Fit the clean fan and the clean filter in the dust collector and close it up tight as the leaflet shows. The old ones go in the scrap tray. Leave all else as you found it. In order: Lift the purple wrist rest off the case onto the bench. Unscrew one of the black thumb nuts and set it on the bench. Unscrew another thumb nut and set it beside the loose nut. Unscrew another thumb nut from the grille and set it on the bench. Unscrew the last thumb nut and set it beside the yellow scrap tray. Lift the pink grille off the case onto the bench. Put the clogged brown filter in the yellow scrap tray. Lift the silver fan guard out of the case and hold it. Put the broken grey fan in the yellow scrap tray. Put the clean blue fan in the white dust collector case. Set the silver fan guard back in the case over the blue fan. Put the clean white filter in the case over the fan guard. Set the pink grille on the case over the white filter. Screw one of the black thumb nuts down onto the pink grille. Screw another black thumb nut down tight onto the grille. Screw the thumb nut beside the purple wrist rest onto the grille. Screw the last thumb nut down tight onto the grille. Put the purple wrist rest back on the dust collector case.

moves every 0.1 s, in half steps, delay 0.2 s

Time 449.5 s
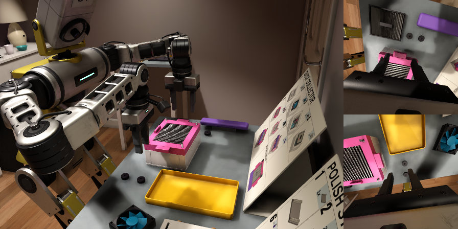C525 R472607432501600499467500406041e435567371 L504606489500600500593500464058e503563560

R511498509500536500500 L500504500
R511500509500538500500 L500506500
R511500509500538500505 L501506498
R512500507500538500500 L501504498
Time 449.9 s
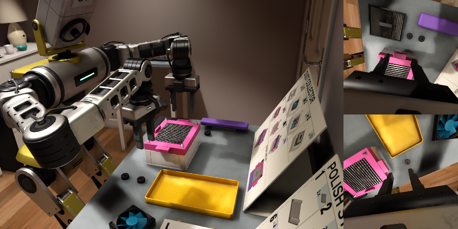C525 R474606434500600499442500419041e438566373 L503607489500600500593500464058e503563560

R511500509500538500500 L499504497
R511498509500536500500 L498504499
R510498506500536500505e506488506 L500504500
R510500506500538500500 L500504500
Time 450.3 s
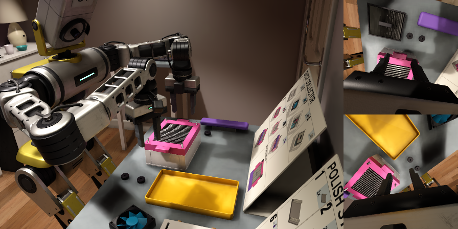C525 R477606436500600499421499439046e440565375 L504609489500600500593500464058e503564560

R509500508501538498503 L500504500
R509500508501536498500 L500504500
R509500508500536500500 L500504500
R509500508500538500500 L500504500
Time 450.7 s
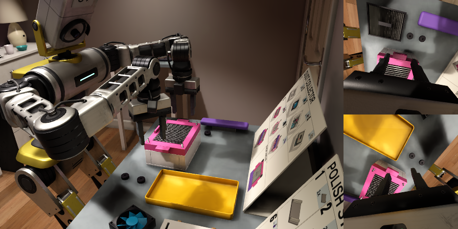C525 R479606437500600500407500464054e442564377 L504609489500600500593500464058e503564560

R510500506500538500504 L500504500
R510500506500538500500 L500504500
R510498506500538500500 L501504498
R509498508500536500500 L501504498
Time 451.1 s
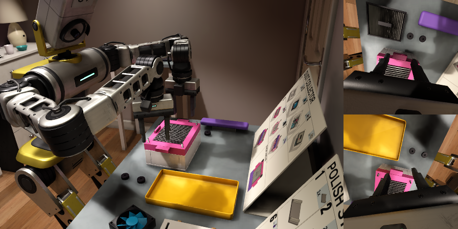C525 R481606439500600499400500491058e443563378 L503610489500600500593500464058e503565560

R511498509500536500500 L499504497
R511500509500538500500 L498504499
R509504508500536500500 L500504500
R506516506501524498500 L499504502
